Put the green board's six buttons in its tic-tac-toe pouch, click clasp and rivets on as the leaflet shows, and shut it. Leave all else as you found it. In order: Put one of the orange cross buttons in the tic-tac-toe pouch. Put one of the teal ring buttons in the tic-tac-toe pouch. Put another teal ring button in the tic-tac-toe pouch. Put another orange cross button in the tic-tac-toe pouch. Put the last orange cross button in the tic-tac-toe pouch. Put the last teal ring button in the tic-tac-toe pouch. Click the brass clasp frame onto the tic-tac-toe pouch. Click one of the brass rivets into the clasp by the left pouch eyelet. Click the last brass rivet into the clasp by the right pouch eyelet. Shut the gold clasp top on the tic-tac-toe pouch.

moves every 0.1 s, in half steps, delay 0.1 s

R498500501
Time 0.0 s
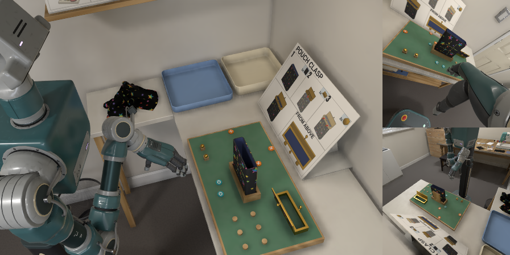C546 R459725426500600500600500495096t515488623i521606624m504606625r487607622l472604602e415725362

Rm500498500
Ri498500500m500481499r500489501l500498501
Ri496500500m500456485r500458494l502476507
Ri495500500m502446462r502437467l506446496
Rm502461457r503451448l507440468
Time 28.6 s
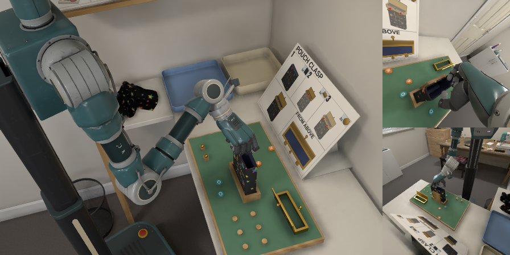C546 R519718434500600500575500434018t517523606i517570608m506543574r490541564l478540558e445698394

R491484500r500499501l501499501
R479482500500502500500
R461486497
R443490493500504500500l500499501
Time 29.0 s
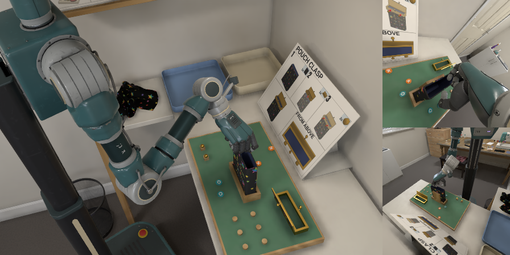C546 R517716434500600500575500433018t517523606i517570608m506543574r490540566l479540559e445698394

R426494491500504500500
R416496490500504500500e431504491
R421506490500506500500e419504500
R433524492500508500500
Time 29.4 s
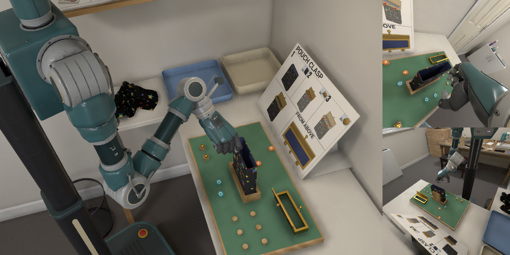C546 R504714432501600500573500432018t517523606i517570608m506543574r490540566l478539560e435699392

R456546495498512501500
R483568498498514501500
R501584502500514500500
R505590502500514500500
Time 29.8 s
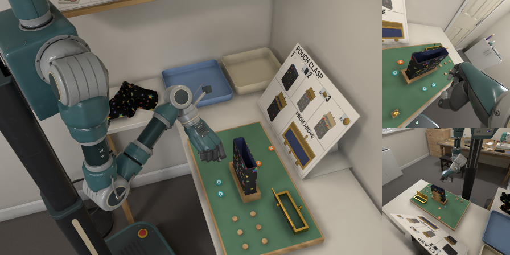C546 R495723431500600500568500426018t517523606i517570608m506543574r490540566l478539560e423699392

R504588503500514500500
R504584503500512500500e504500507
R506580503500510500500e515500498
R510572501e518500499
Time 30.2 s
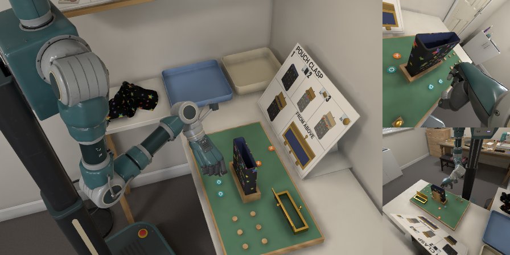C546 R496741431500600500560500420018t517523606i517570608m506543574r490540566l478539560e421699394

R508562502e511502503
R506550503
R504536503
R504522503
